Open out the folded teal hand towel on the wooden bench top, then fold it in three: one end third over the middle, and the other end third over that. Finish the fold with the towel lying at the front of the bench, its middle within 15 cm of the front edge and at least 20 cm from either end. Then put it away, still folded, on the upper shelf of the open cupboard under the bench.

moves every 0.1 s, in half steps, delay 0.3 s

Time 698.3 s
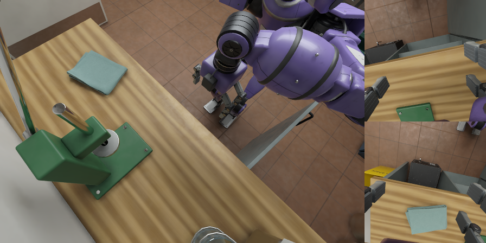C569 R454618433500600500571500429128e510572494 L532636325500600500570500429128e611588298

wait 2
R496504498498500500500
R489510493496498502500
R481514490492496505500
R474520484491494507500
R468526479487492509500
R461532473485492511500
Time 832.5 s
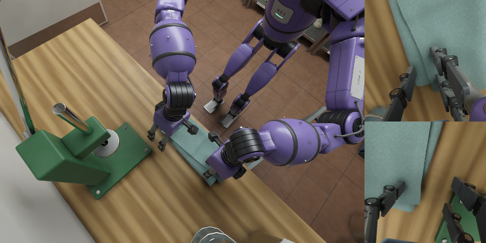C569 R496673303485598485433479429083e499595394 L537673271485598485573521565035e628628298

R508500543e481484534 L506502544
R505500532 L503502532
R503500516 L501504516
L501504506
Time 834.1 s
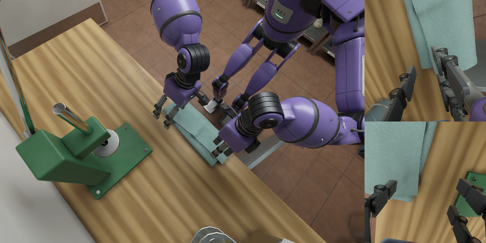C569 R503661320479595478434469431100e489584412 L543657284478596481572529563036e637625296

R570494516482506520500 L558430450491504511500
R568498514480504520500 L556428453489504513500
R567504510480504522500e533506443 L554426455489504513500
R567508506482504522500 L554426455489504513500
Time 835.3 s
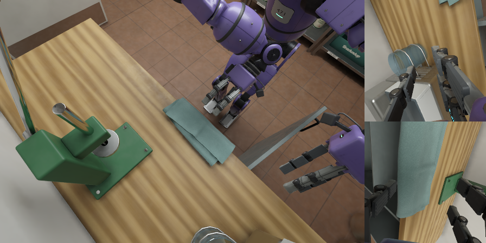C569 R542659327441562449453422459100e506587387 L576614258453581465565558548036e677602301

R500502500 L500502500
R500514500e492530503 L500514500e506496501
R500532502502500498500e484566501 L498532500502500500500e512498503
R500546502e480590500 L500548500e514506503
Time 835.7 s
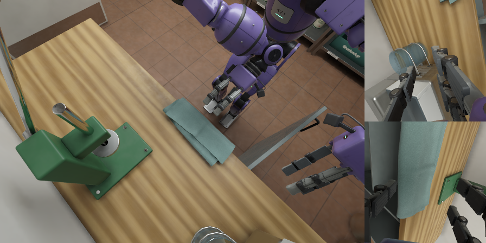C569 R542659327441561448454421460100e507587386 L576614257453581465565558548036e677602301

R498552500e484596499 L500554500e514514505
R500550498e488588499 L500548500e513514505
R500546500e492576497 L502544500e511516505
R500542500e494570497 L500540500e509518505
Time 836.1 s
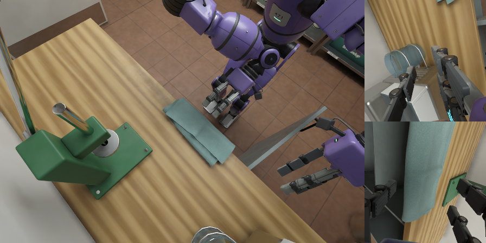C569 R542666327441563449453422459100e504599386 L576621257454582466565558549036e679602302

R498540500e494570497 L500540500e507518505
R498538500e494568499 L500536500e507518505
R500526498498500502500e496560496 L500526500e504518504
R500510498e498538498 L500508502498500500500e502506504
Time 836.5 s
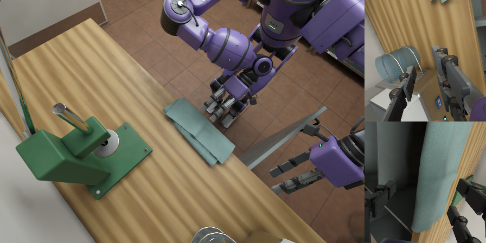C569 R542676327441563449453422459100e501617386 L576631257453582466565558549036e681606303

Re500516500 Le502496502
hold
hold
hold
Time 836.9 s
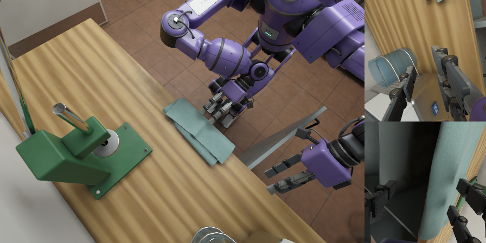C569 R542682327441562448453421459100e500629386 L576637257453581465565558549036e682609304

R489502489500502500504e500482498
R476504478e494460501
R467504469e496444500
R462504461e496432500
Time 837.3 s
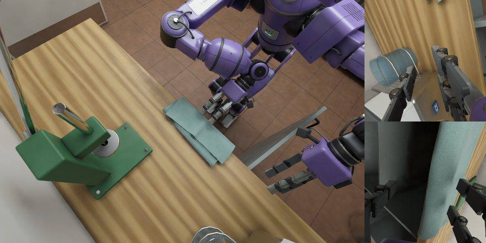C569 R542682327441562448454421460100e500629386 L576636257453581465565558548036e682608304

R458502460e498440502
R458500460e493466509
R465498465
R471498473 L500500500
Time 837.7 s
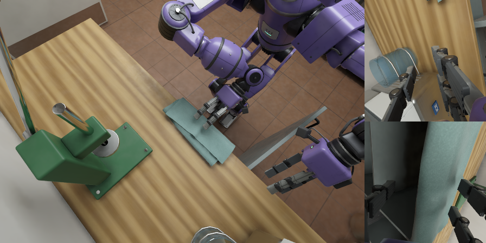C569 R536683320440561449453421460104e500618385 L576636257453581465565558548036e682608304

R485494485
R496488496
R507482505
R509480509
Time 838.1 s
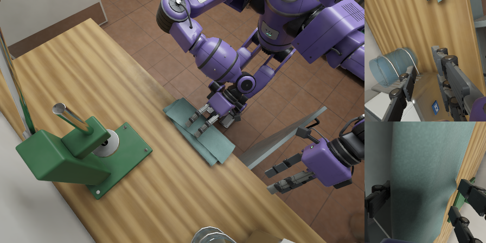C569 R527682312440562449453421460104e499613387 L576636257453581465565558548036e682608304

R509478509
R507474505
R504470502
R502470502
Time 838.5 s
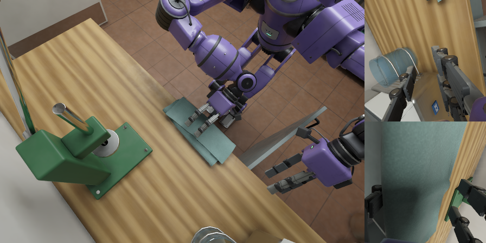C569 R528679313440562449453421460104e498612388 L576636257453581465565558548036e682608304

R500470500
R498472498
R498482498
hold
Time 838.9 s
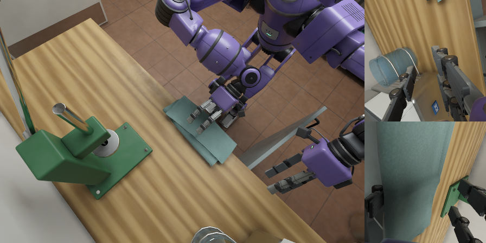C569 R529673314440562449453421460104e498608388 L576636257453581465565558548036e682608304

hold
hold
R502502502500500500460
R505504506500500500460
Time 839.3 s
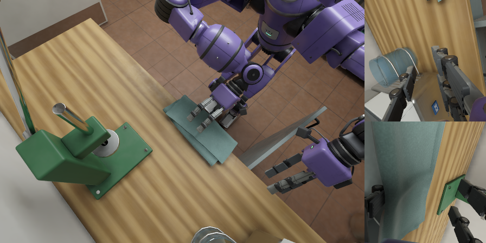C569 R529669314440562449453421460104e498606389 L576636257453581465565558548036e682608304

R509506507500500500460
R511506509500500500460
R511506511500500500460
R509506511500500500460
R509508511500500500460
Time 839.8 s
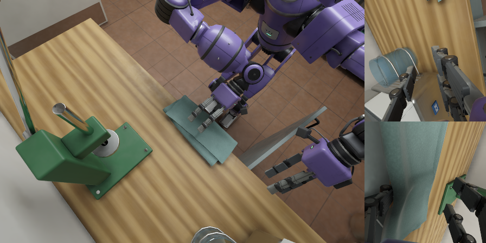C569 R530670315440562449453421460079e498606389 L576636257453581465565558548036e682608304

R511508511500500500466
R511504511
R511502509
R509500507
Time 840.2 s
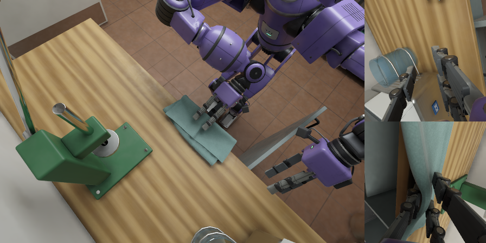C569 R532671318440562449453421460006e499607388 L576636257453581465565558548036e682608304

R507498505
R504492504e506486497
R504490504e502486500
R502492502
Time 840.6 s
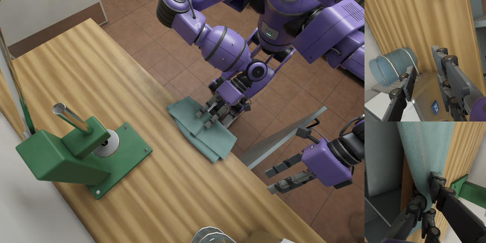C569 R534671320440562449453421460002e499608387 L576636257453581465565558548036e682608304

hold
hold
hold
hold
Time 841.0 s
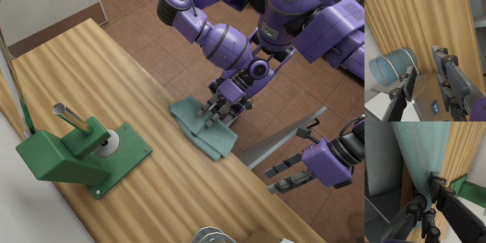C569 R535670320440561449453421460002e500606387 L576636257453581465565558548036e682608304

hold
R507498505502500500500
R513496513502500498500
R524492524504500496500e508476495
R533492535504500496500e519456490
R544494544506500495500e531448483
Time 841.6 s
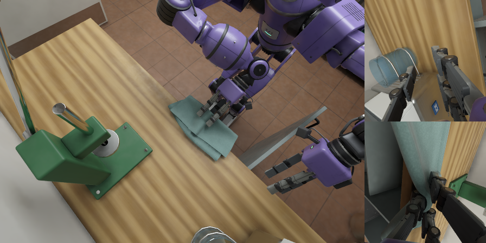C569 R535670320440562449453421460002e500606387 L576636257453581465565558548036e682608304

R549504550507500493500e525466484
R549520548507500491500e522482482
R542536542507500491500e528488477
R533556535507502493500e529510471
